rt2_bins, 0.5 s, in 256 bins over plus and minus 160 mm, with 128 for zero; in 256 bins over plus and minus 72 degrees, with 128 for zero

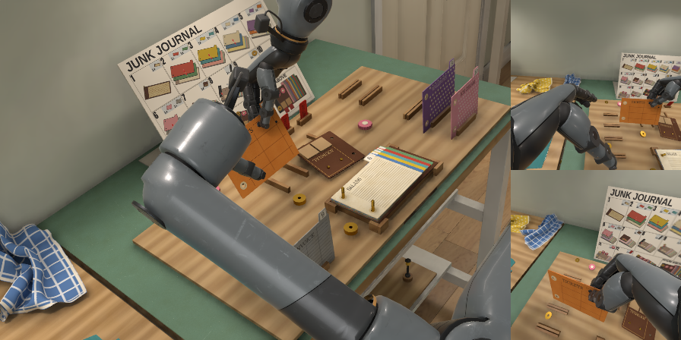R 582 149 1009, -21 50 -84, 91 -22 -36, 0, tips 17 40 122, 24 51 124, 6 51 123, -13 49 121. L 503 377 1087, -2 -61 -79, -98 -12 12, 96, tips 17 13 122, 29 -106 123, 6 -107 125, -18 -107 121. Base. Camera 58 865 1581, 49 -63 -61, -84 -52 -14

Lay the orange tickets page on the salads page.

0 100 91 124 130 161 124 255 128 128 128 128 128 128 128 128 128 128 128 128 128 128 128 128 128 128 0 128 128 128 128 128 128 128 128 128 128 128 128 128 128 128
